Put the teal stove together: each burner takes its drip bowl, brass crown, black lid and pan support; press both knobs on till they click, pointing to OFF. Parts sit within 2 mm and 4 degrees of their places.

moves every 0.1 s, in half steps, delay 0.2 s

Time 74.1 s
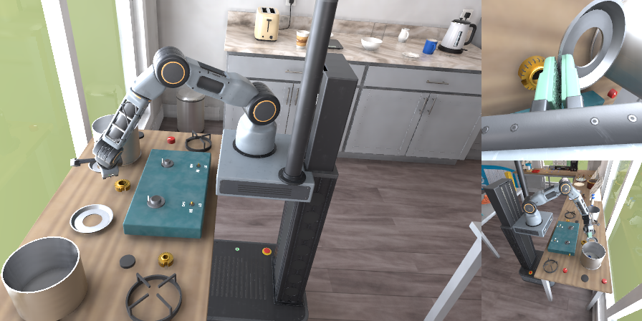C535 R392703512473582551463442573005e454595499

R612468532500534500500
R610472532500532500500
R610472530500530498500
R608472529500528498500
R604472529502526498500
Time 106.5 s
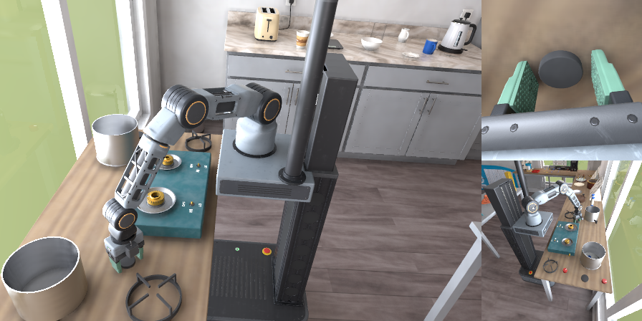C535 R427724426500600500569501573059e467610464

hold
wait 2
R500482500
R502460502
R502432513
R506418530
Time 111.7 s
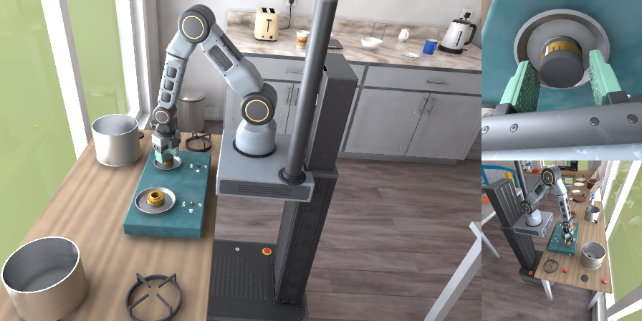C535 R441702534499600500566500575058e469572527

R500458508500500500516
R504452542
R507464577500498500500
R505484601500496500500
R503500611500496500500
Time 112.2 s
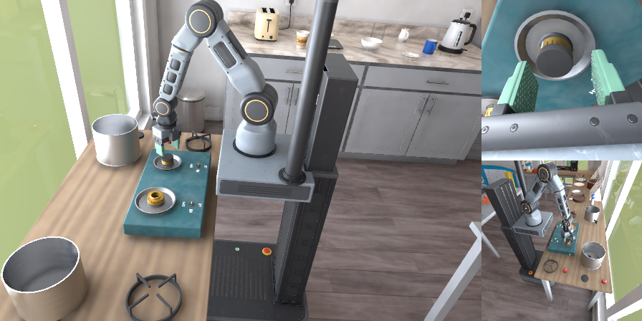C535 R442695539499600500566501575067e475568528

R498514614500496500500
R492522615500496500500
R480528610500494498500
R467532606500494498500
R452534599502494500500
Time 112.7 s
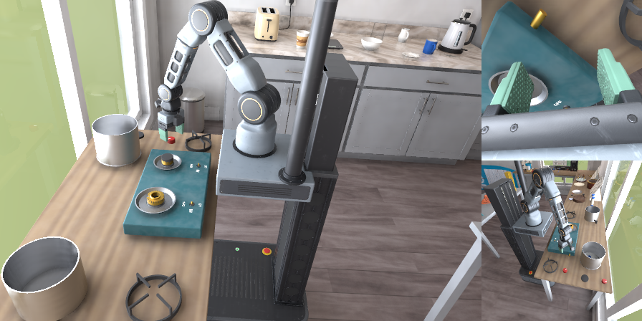C535 R441697568499600499563501578074e477571543

R440534590502494500500
R425532579502494500500
R415530571500494500500
R408530562500494500500
R404528555
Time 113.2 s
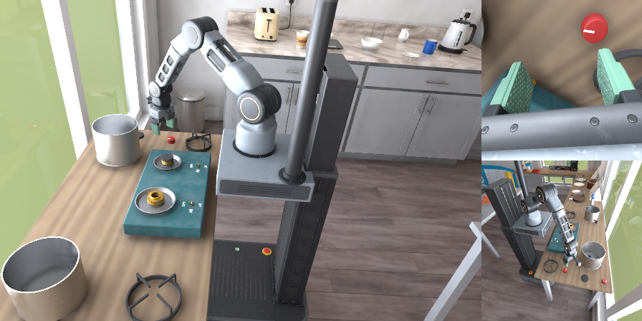C535 R426705591500600499559501581074e470587557

R403526548502496502500
R408524543502496502500
R427520530
R447514520
R472508509
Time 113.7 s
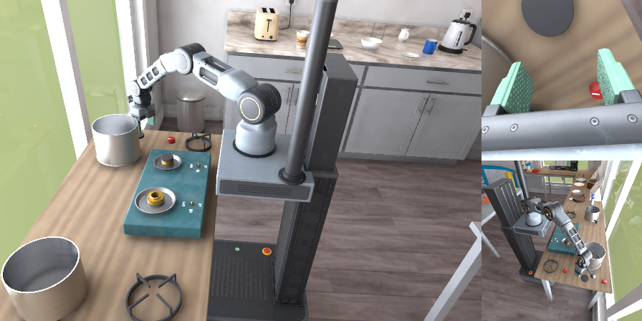C535 R403711604500600499556501583074e460612562

hold
hold
hold
R496516499
R496530499
R498546500
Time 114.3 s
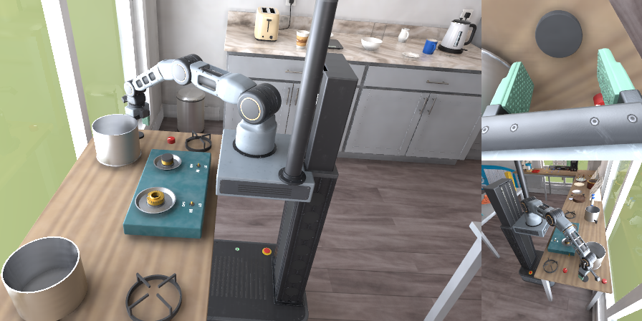C535 R398712606500600499556501583074e458622562

R498546502
R500542500
R498530500
R498516500
hold
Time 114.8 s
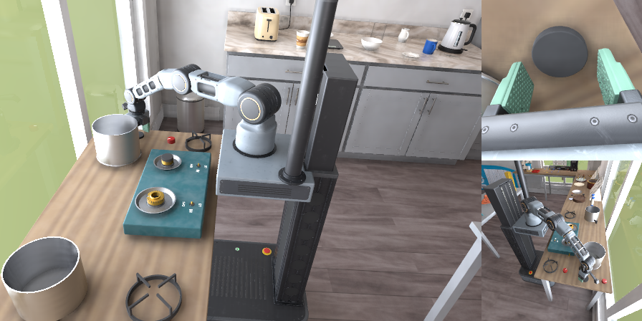C535 R397722606500600499556501583074e458632562

hold
hold
R500500500500498500472
hold
hold
hold
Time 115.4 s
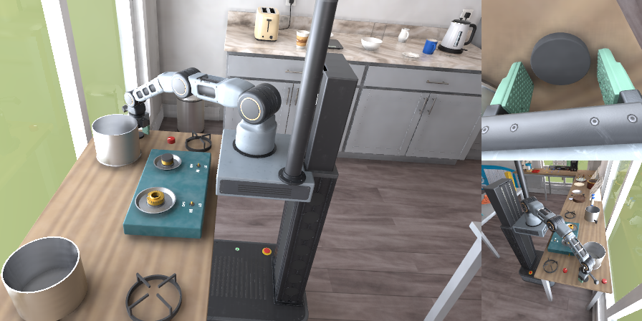C535 R397724606499600499555501584074e458635562

hold
hold
hold
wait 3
R502480502
R502458502
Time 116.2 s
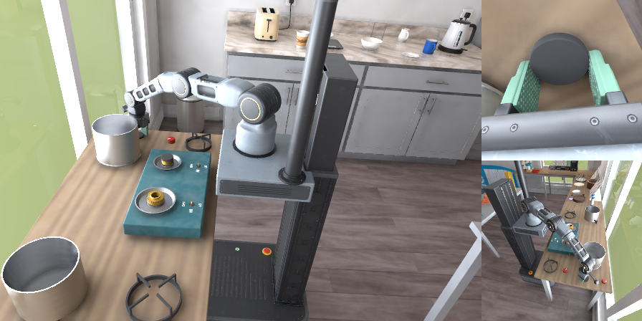C535 R397724606499600499555501584057e458635562

R500428500
R501410494
R502394488
R508388481
R516390469
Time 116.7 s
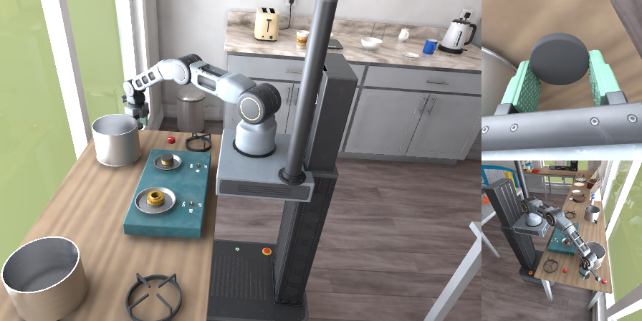C535 R397709605499600499555501584057e458622562

R525398458
R535412444
R544428429
R549454414
R553478404
